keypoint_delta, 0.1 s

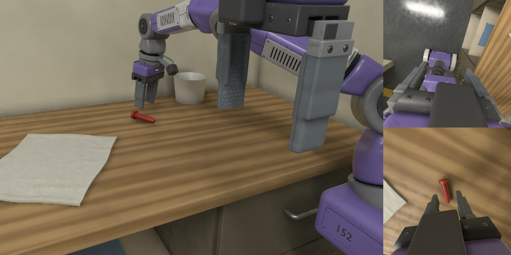R -131 323 939, -16 98 8, 49 0 87, 44. L 68 101 273, 0 100 0, -47 0 88, 94. Camera 387, 1 40 92, 100 -3 0

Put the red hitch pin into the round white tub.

R501504499 L500500500
